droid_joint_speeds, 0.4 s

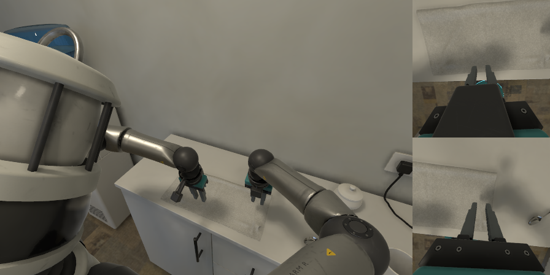R joints 87 38 -99 89 -103 71 52, 504 -140 68, 23 1 -97, 5 -100 0, 20. L joints 89 29 -101 108 -108 78 -95, 420 44 75, 24 1 -97, 6 -100 1, 20. Torso joints 214. Camera 18 -227 676, 71 41 -58, 48 -88 -4

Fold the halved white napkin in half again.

[-0.05, -0.31, 0.07, -0.69, 0.10, -0.07, -0.39, 0.58, -0.06, -0.81, 0.05, -0.58, -0.04, 0.09, 0.23, 0.56, 0.000]
